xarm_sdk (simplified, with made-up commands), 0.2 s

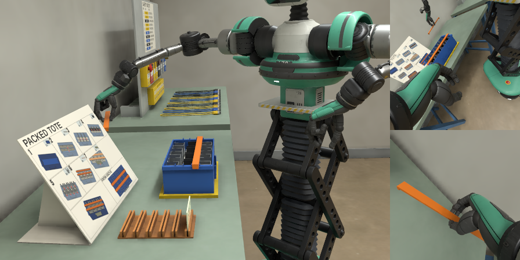R 452 -615 148, 0 0 -100, 82 -58 0, 15, tips 15 32 124, 24 62 125, 6 62 126, -10 42 56, -22 42 51. L 333 278 170, -3 -3 -100, -9 100 -3, 23, tips 15 -28 124, 24 -66 125, 6 -66 125, -10 -40 66, -21 -39 59. Base. Camera 1370 787 507, -69 -68 -25, -69 72 -4
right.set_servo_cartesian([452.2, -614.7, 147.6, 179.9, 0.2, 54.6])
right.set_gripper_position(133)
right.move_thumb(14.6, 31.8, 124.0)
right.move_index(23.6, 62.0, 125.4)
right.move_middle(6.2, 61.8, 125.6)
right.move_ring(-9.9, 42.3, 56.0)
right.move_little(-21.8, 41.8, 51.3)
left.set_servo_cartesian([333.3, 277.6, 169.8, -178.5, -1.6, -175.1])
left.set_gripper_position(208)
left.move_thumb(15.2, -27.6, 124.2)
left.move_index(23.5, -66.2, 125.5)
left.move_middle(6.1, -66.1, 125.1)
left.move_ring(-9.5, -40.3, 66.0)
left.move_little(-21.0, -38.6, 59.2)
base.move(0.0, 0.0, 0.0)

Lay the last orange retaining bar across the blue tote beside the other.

right.set_servo_cartesian([452.9, -614.1, 147.7, 179.9, 0.2, 54.7])
right.set_gripper_position(4)
right.move_thumb(15.2, 46.8, 119.1)
right.move_index(22.6, 55.1, 123.4)
right.move_middle(5.5, 52.6, 121.4)
right.move_ring(-10.0, 42.5, 55.7)
right.move_little(-21.4, 41.8, 51.3)
left.set_servo_cartesian([333.8, 277.9, 169.5, -178.5, -1.6, -175.1])
left.move_thumb(15.3, -27.4, 124.2)
left.move_middle(6.0, -66.1, 125.1)
left.move_ring(-9.6, -40.5, 65.3)
left.move_little(-21.1, -38.7, 59.0)
base.move(-4.6, 5.8, -3.7)
